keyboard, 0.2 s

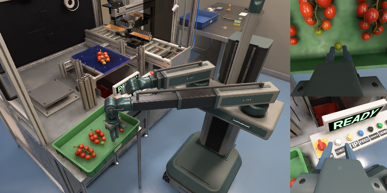R -130 818 1068, -27 71 65, 92 0 39, 34. L -165 888 746, 0 100 0, 58 0 82, 21. Camera 935, 0 62 78, 100 0 0

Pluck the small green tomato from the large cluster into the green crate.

R> f16 L> f16 x3
